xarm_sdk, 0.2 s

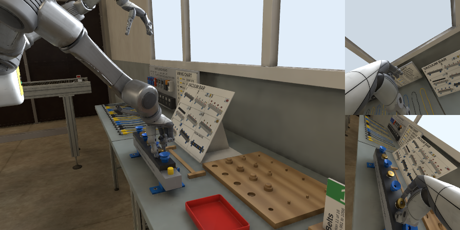R 475 -529 91, 1 -1 -100, 85 53 1, 21, tips 14 24 134, 16 77 135, 7 47 80, -11 43 71. L 674 -29 506, 0 0 -100, -100 0 0, 104, tips 9 10 133, 25 -112 135, 6 -113 135, -11 -113 131. Camera 85 -1242 415, 51 82 -24, 84 -54 -5
right.set_servo_cartesian([474.7, -529.1, 91.4, 179.7, 1.1, 122.0])
right.set_gripper_position(176)
right.move_thumb(14.3, 24.4, 134.1)
right.move_index(16.4, 77.2, 135.3)
right.move_middle(7.2, 46.8, 80.2)
right.move_ring(-10.5, 43.4, 71.0)
left.set_servo_cartesian([673.7, -29.4, 505.8, 179.9, 0.1, -90.0])
left.set_gripper_position(850)
left.move_thumb(8.8, 9.9, 133.1)
left.move_index(24.9, -112.5, 134.8)
left.move_middle(6.5, -112.6, 135.3)
left.move_ring(-11.4, -113.2, 131.3)

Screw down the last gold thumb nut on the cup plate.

right.set_servo_cartesian([474.7, -525.3, 92.0, 179.6, 0.5, 128.0])
right.set_gripper_position(174)
right.move_thumb(14.1, 24.2, 134.1)
right.move_index(16.2, 77.4, 135.1)
right.move_middle(7.1, 46.9, 80.4)
right.move_ring(-10.5, 43.6, 70.7)
left.set_servo_cartesian([673.8, -29.6, 505.8, 179.9, 0.1, -90.0])
